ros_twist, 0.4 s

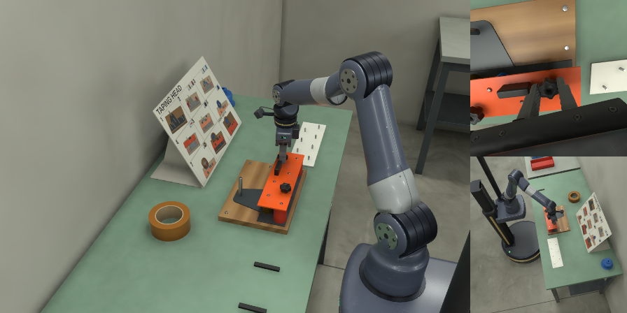R 425 -323 106, 1 0 -100, 18 -98 0, 30. Base. Camera 177 914 997, 25 -77 -58, -95 -31 -1

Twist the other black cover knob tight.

twist: {linear: {x: 0.001, y: 0.000, z: 0.000}, angular: {x: 0.02, y: 0.01, z: -1.56}}
gripper: {position: 0.040}
cmd_vel: {linear: {x: 0.000, y: 0.000}, angular: {z: 0.000}}
